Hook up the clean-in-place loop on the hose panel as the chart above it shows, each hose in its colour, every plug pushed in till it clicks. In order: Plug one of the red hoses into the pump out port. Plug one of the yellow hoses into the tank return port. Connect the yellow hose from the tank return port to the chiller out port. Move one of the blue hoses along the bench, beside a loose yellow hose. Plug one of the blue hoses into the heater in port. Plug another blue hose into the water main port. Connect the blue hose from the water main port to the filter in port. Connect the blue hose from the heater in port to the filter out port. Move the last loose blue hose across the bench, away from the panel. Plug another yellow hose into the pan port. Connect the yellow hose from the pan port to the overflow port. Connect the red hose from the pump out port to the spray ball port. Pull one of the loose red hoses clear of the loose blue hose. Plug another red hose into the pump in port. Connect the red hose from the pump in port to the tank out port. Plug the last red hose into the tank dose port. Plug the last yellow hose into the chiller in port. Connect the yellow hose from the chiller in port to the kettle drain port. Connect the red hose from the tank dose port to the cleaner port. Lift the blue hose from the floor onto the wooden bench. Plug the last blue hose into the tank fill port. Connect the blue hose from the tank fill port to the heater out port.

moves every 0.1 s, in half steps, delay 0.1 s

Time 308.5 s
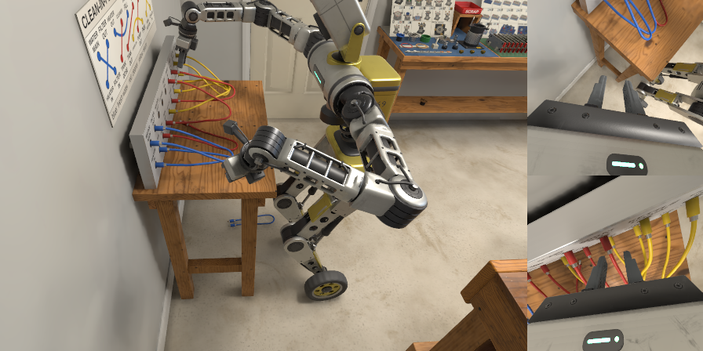C544 R424658570468595505515500599034e505611599 L488646402469583547583500556030e573622360

R532512407502526512500e481490480
R528514420502522512500
R524520428503520510500
R524532431502518509503
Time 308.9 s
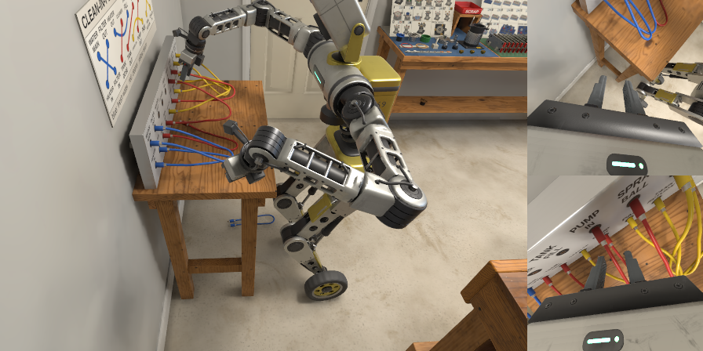C544 R430660551461591513532500595034e501610594 L488646401469583547583500556030e573622360

R519544435502518509500
R519556441502516506500
R515562446502514506495e466514455
R515562452502514506500
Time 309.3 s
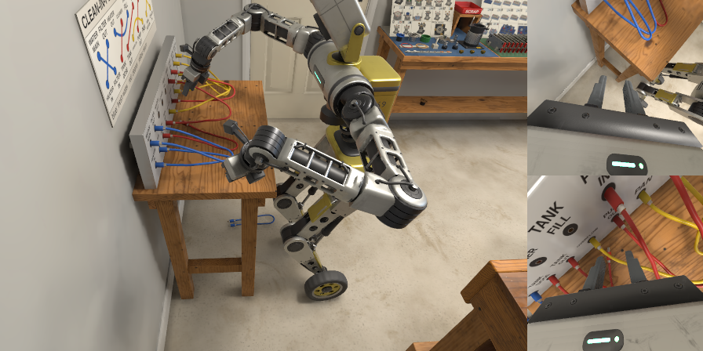C544 R434671537458588521544500590035e493612586 L488646402469583547583500556030e573622360

R514556455502512506500
R512550461504510505500
R508532475503506503500
hold
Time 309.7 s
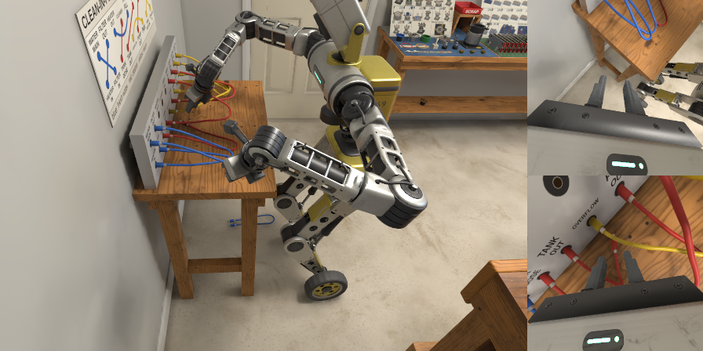C544 R437682528457586526551500586032e488617577 L488646402469583547583500556030e573622360

hold
hold
R500500500
R497508503500500500494
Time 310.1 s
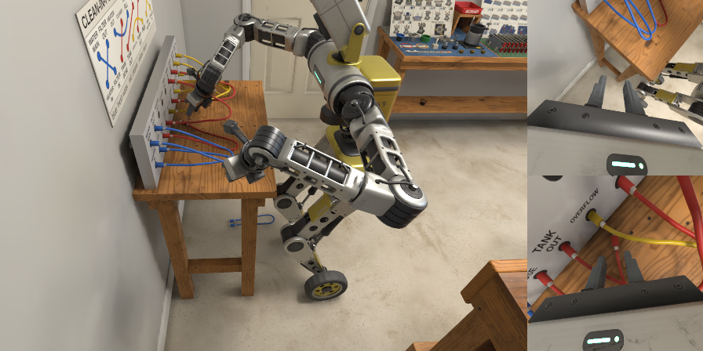C544 R437683528456586527552500586032e488617577 L488646401469583547583500556030e573622360

R490528510
R483546517
R477552519
R476550517e498520494
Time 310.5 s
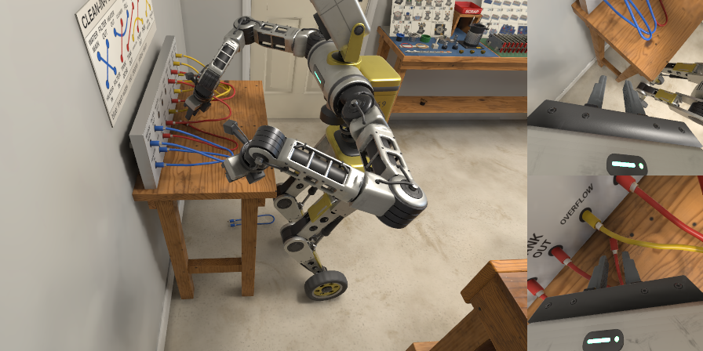C544 R434691531457586527552500585026e488621578 L488646402469583547583500556030e573622360

R480542514e498516494
R485534510e498516494
R486530509e498516494
R485522507e498510494
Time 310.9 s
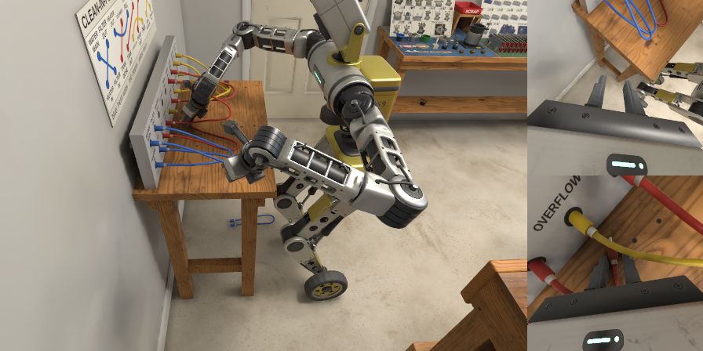C544 R430699533457586527552500585026e488625576 L488646401469583547583500556030e573622360

hold
hold
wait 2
R499502498
R497504497500500500474
